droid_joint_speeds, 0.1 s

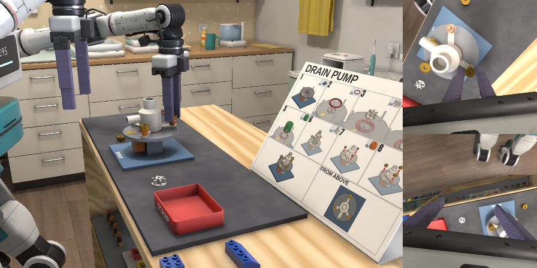R joints 107 47 -72 107 -68 115 -113, 384 -215 218, 0 0 -100, 0 100 0, 128. L joints 102 -11 -93 30 -80 97 -163, 581 -20 114, 0 0 -100, 41 91 0, 31. Torso joints 306. Camera 613 -1081 416, 4 95 -32, 100 -4 0

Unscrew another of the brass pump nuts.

[0.00, 0.00, 0.00, 0.00, 0.00, 0.00, 0.00, 0.00, 0.00, 0.00, 0.00, 0.00, 0.00, 0.00, -0.03, 1.00, 0.000]
